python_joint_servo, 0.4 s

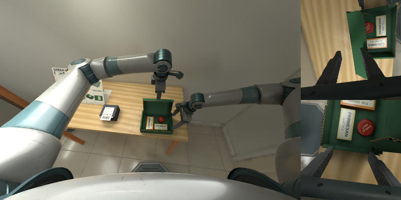R joints 80 49 -117 121 67 -48 -8, 458 -173 900, 2 31 -95, 100 -6 0, 90. L joints 80 10 -80 108 71 -100 0, 545 -52 1099, 21 -1 -98, -98 6 -21, 48. Torso joints 852. Base. Head 0 52. Camera 130 -1 1570, 61 0 -79, 0 -100 0
right.servo_j([1.397, 0.849, -2.036, 2.117, 1.175, -0.829, -0.141])
right.gripper.move(0.090)
left.servo_j([1.394, 0.183, -1.405, 1.886, 1.231, -1.753, 0.008])
left.gripper.move(0.048)
torso.move(0.852)
base.move(0.000, 0.000, 0.000)
head.move(0.001, 0.907)

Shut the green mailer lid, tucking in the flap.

right.servo_j([1.388, 0.839, -2.041, 2.108, 1.158, -0.836, -0.131])
left.servo_j([1.369, 0.186, -1.427, 1.902, 1.201, -1.742, 0.021])
head.move(-0.001, 0.907)
